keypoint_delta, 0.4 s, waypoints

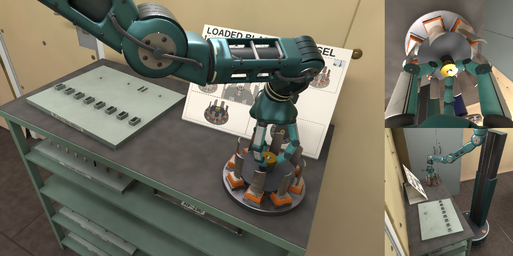R 194 435 487, 6 97 -24, 27 -25 -93, 31, tips 0 -24 152, 20 11 152, -21 12 153. Base. Camera 523, 2 59 80, 100 -4 0

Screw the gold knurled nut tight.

R524499493486497491419504529t500514494i482490490m520488489 B500500500
